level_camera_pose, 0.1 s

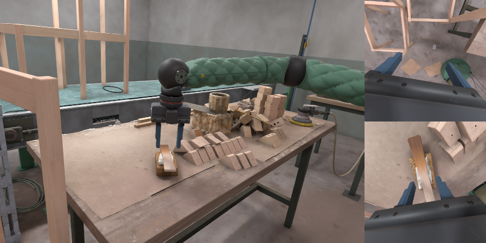R -18 292 677, 0 100 0, 99 0 15, 51. L -246 175 177, 0 100 0, 71 0 70, 110. Camera 1125, 3 31 95, 100 -8 0
R495573419500600500599500515051 L438544294500600500571500570110

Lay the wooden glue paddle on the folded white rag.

R501562419500600500599500515064 L439544294
